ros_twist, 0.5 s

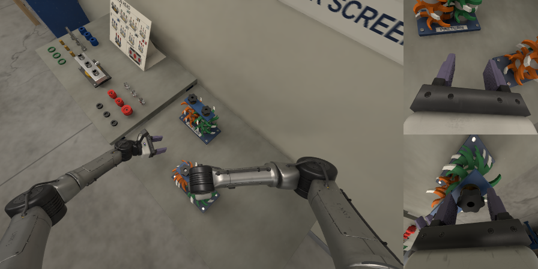R 303 0 226, 0 0 -100, -98 -17 0, 58. L 520 198 124, 34 -82 -45, -92 -38 1, 55. Base. Head 0 66. Camera 219 0 918, 41 0 -91, 0 -100 0

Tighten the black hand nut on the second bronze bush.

right_twist: {linear: {x: 0.001, y: -0.001, z: -0.001}, angular: {x: 0.01, y: 0.01, z: 2.01}}
right_gripper: {position: 0.058}
left_twist: {linear: {x: 0.000, y: 0.000, z: 0.000}, angular: {x: 0.00, y: 0.00, z: 0.00}}
left_gripper: {position: 0.055}
cmd_vel: {linear: {x: 0.000, y: 0.000}, angular: {z: 0.000}}
head: {pan: 0.00, tilt: 0.00}
